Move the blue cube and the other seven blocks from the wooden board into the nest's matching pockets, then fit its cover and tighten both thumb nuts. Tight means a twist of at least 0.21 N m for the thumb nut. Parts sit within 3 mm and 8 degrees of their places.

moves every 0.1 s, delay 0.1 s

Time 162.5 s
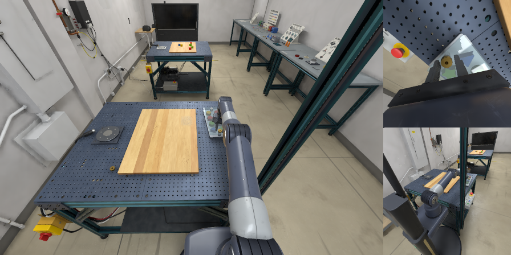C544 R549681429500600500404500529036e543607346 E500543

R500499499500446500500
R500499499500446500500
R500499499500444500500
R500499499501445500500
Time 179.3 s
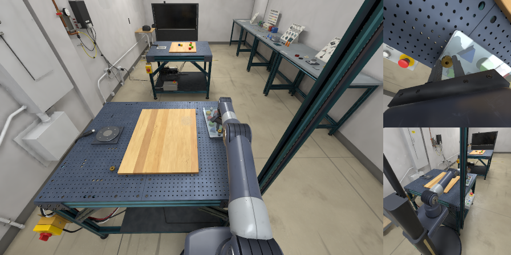C544 R549681429501600501427500568026e543606346 E500543

R499499499500555501500
R499499499500555501500
R499499499500555501500
R499499499500555500500
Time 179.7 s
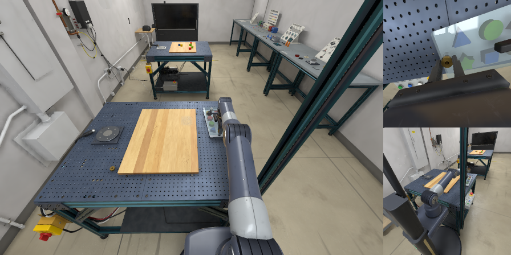C544 R549682429501600500502500600026e543607346 E500543

R499499499500555500500
R499499499501555500500
R499499499501554500500
R499499499500555501500
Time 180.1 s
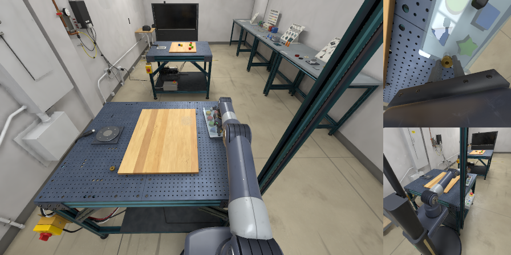C544 R549682429501600500575499566026e543606346 E500543

R499499499500551501500
R499499499500532500500
hold
hold
